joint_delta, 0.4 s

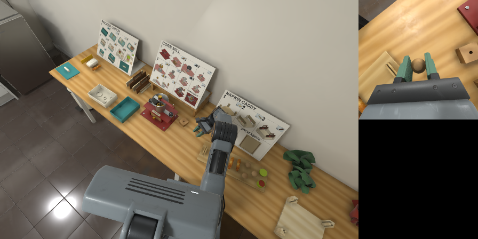R joints 1 56 81 31 77 31, 511 86 95, -44 52 -73, 76 65 0, 30. Torso joints 595. Base. Camera -52 133 1121, 52 7 -85, 22 -97 5

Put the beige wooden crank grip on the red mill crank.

R479498450519515564470
